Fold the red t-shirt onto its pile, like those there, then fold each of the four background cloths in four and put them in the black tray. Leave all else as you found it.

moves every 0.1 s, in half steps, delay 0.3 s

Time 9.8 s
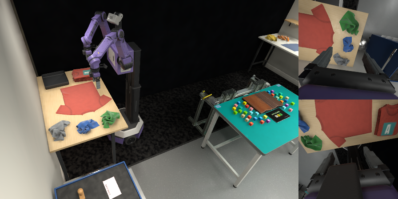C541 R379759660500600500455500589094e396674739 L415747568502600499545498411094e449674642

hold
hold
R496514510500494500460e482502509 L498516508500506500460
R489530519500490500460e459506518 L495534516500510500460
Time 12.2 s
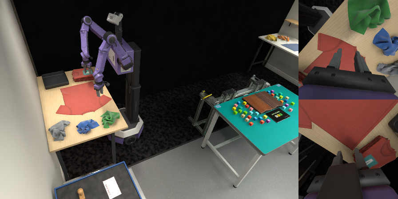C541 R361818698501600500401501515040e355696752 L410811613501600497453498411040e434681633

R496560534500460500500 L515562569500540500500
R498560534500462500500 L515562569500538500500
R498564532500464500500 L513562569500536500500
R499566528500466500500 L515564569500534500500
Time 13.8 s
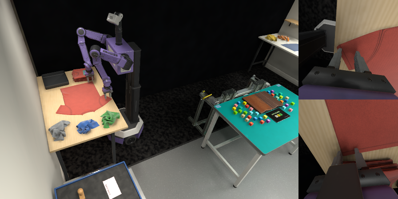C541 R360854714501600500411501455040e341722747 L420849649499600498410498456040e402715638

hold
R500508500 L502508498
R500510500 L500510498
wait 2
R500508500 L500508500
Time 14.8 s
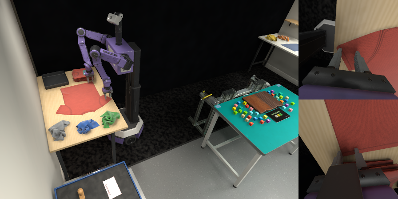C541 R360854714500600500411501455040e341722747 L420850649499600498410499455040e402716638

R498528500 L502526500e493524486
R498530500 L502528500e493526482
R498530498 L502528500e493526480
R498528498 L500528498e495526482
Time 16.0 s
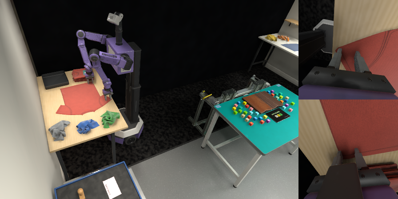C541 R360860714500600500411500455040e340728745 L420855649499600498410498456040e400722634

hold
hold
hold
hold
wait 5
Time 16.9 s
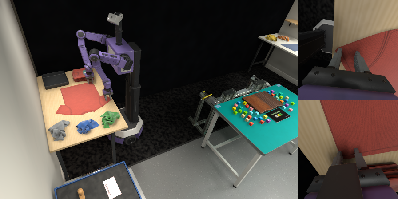C541 R360860714500600500411500455040e340728745 L420855649499600498410498456040e400722634

hold
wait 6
R500514500500500498492 L500512498500500500492
hold
L500512498500500500492
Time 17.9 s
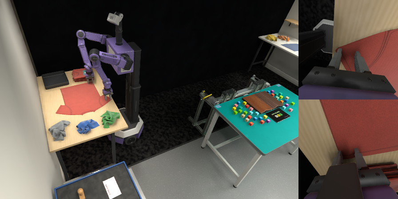C541 R360860714500600500411500455040e340728745 L420855649499600498410498456040e400722634

R500514500500500500492
L500512500500500500492
R500514500500500498492
L498512500500500500492
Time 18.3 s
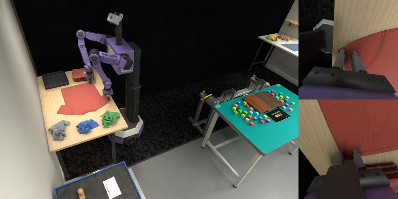C541 R360860714500600500411500455025e340728745 L420855649499600498410498456025e400722634

R500514502500500498493
L498512498500500500496
R502514502500500498496
L498512500500498500497
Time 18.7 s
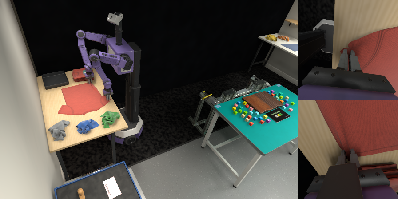C541 R360860713500600500411500455011e340728745 L421855649499600498410498456010e400722634

R500514502500500498497
hold
hold
hold
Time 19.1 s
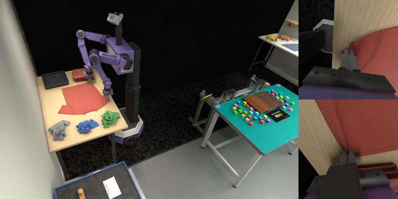C541 R360860713500600500411500455004e340728746 L420855649499600498411498455003e400722634

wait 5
R500510502 L498504498
R500504502 L494496498e504488496
R498498502 L490486496e510478491
R498492502 L486474493e514462495
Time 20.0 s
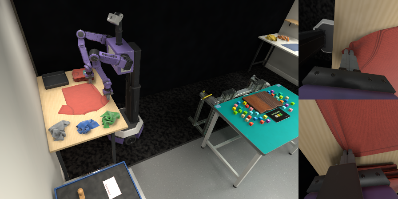C541 R360860713500600499411500455004e340728746 L420855649499600498411498455003e400722634

R496490500 L482466491500502498500e520454503
R496488498502500500500 L477462489
R494490498502500498500 L471462487502500496500
R492492496504500496500 L467462482502500494500
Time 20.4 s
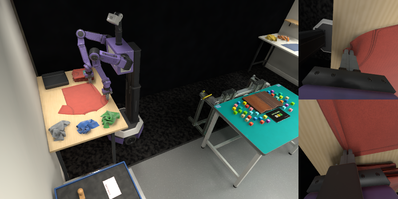C541 R359858714501600500411501455004e340725746 L418850647499600498411498455003e402716633

R490494496504500494500 L465466480502500494500
R490494494504500492500 L463468478502500494500
R490494494502500492500 L463470478504500492500
R488494493504500492500 L461472478504500492500
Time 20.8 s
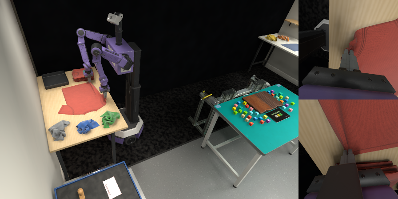C541 R358855713503600502411503455004e341722745 L412842645502600499410501455003e407706636

R488496493504500492500 L459472476506500490500
R486496491506500490500 L457474474506500490500
R486498491507500488500 L455474474507500488500
R484498491507500488500 L455476476507500488500e506492504
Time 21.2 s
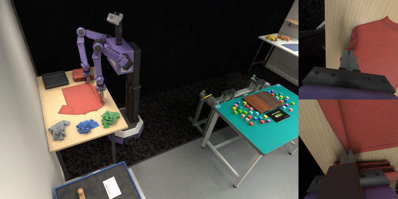C541 R356853712507600504411508455004e341721746 L406836641506600502411506455003e410700640

R484500493507500488500 L453480476507500486500e502498490
R484500491507500486500 L455486476507500486500e497506476
R486502491507500486500 L455494476507500486500e492516468
R486504491507500486500 L455502474507500486500e488524463
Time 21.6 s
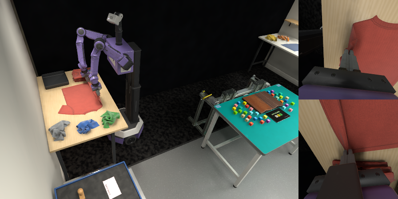C541 R354851711514599508412516456004e340724749 L397830637513599506411514456003e412698640

R486508491507500486500 L455512474507500486500e482536465
R484510491509500484500 L455520474507500486500
R484510491509500484500 L453528474509500486500
R486512493509500484500 L453534474509500484500
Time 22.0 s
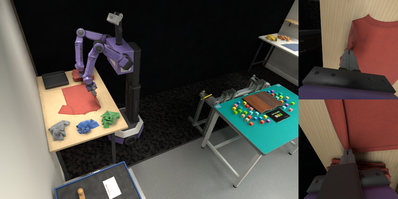C541 R351850709522597512414525456004e339728751 L389829632522597510413524457003e410702634

R486512493509500484500 L453538474509500484500
R488512493509500484500 L457538474509500484500
R488512491509500484500 L459538476509500486500
R490512494507500486500 L461540476507500486500
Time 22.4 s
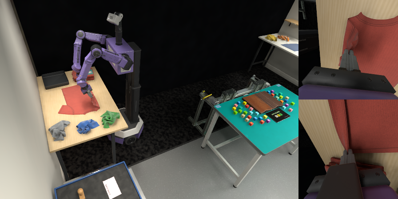C541 R349851708532593517417536458004e338733750 L381833627531594515416534458003e405713629

R492514494507500486500 L463542478507500488500
R492514496507500488500 L465544482507500488500
R490516496507500488500 L465546484506500490500
R492516496506500490500 L467548484504500490500
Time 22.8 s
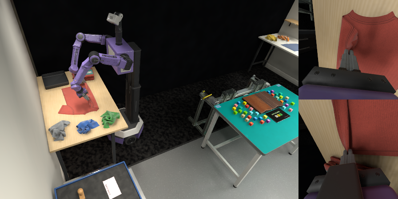C541 R347852707540589521420545460004e338738747 L373839623539590519419544460003e401726625

R494516498504500490500 L473548485504500492500
R496516498504500492500 L477544487504500492500
R496516500502500494500 L483538489
R496514498502500496500 L486532493502500496500
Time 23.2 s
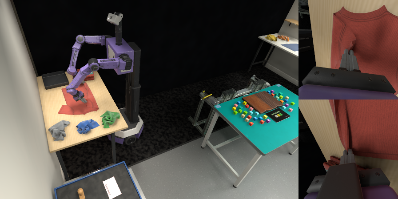C541 R346853706546586524423552462004e338743744 L367846620545587522422550462003e400742622

L492522496
hold
hold
hold
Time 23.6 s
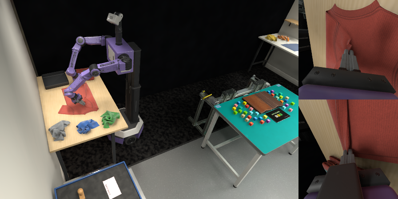C541 R345855706548584525425554462004e338746742 L364851619547585524424553463003e401754622

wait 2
R500504500498500506523 L498504500498500506523
R498504498493500512500 L496502500493500512500
R496502498491500516500 L494500498491500516500
R496502500491500516500 L496502498491500516500
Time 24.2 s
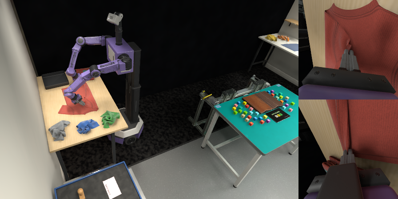C541 R345855706548584525425554462004e338745742 L364851619547585524424553463003e401754622

L498502498493500512500
R498504500
R498506498498500502500
hold
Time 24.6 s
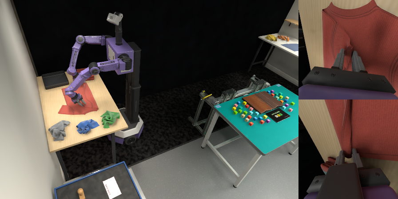C541 R344854706540589521421546460027e338741745 L364851618540590520420544460026e400746623

hold
L500506500
hold
hold
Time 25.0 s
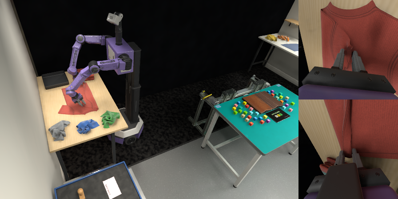C541 R344854705539590520420544459027e338741745 L364850618538591519419542460026e400744623

R502504500498500504526 L500506500498500504525
R502504500496500508500 L500506502496500510500
R502504500493500514500 L502504502491500514500
R502506500491500520500 L504504502489500519500
R502506502487500523500 L504506502487500523500
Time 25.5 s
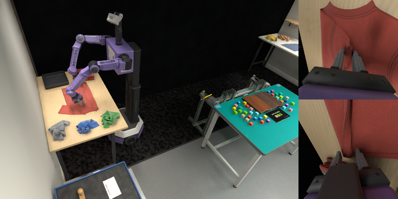C541 R344854705537591519419542459053e338740745 L363851618536592518418540459051e399743623

R500506502485500527500 L504506504485500527500
R500506502485500529500 L504506506485500527500e501444530
R502508500485500529500e508458492 L504508506485500529500
R502516500482500531500e511460477 L506514504482500531500
